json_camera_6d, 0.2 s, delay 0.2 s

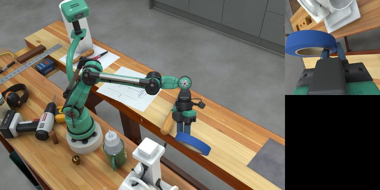R 132 138 932, -1 99 16, -58 -13 81, 19. Camera 962, -9 -70 -71
{"arm": {"position": [0.132, 0.138, 0.932], "rotation": [-0.818, 0.087, -0.569, -0.575, -0.133, 0.807], "gripper": 0.019}}

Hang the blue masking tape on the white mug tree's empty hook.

{"arm": {"position": [0.076, 0.121, 0.876], "rotation": [-0.744, -0.257, -0.617, -0.641, 0.013, 0.768], "gripper": 0.000}}
